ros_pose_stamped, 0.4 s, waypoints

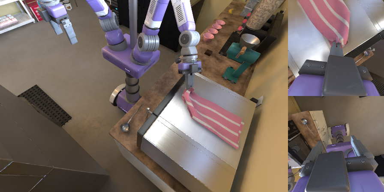R 429 9 482, 0 0 -100, 0 -100 0, 94. L 191 547 326, 42 51 -75, 77 -64 0, 2. Camera 648 575 825, -46 -29 -84, -61 79 6
right_pose: {position: {x: 0.4293, y: 0.0091, z: 0.4822}, orientation: {x: -1.000, y: 0.000, z: 0.000, w: 0.000}}
right_gripper: {position: 0.0940}
left_pose: {position: {x: 0.1913, y: 0.5467, z: 0.3260}, orientation: {x: -0.847, y: -0.396, z: -0.321, w: 0.152}}
left_gripper: {position: 0.0018}

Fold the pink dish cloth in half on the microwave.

right_pose: {position: {x: 0.4294, y: 0.0095, z: 0.4822}, orientation: {x: -1.000, y: 0.000, z: 0.000, w: 0.000}}
left_pose: {position: {x: 0.1925, y: 0.5876, z: 0.3699}, orientation: {x: -0.847, y: -0.396, z: -0.320, w: 0.151}}
left_gripper: {position: 0.0046}
